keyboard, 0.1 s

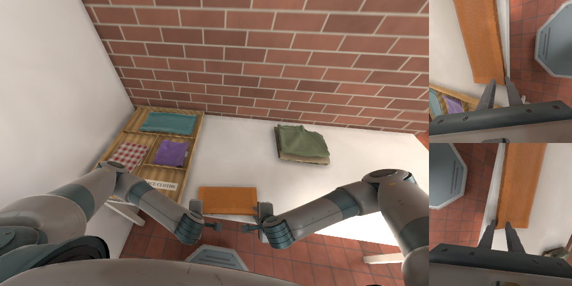R 189 748 208, 1 89 45, 3 -45 89, 28. L -69 746 218, 1 89 45, -3 45 -89, 28. Base. Head 8 50. Camera 1577, 0 77 64, 100 0 0

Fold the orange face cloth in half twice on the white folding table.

R> r3 s2 k3 L> a1 r3 s2 k3
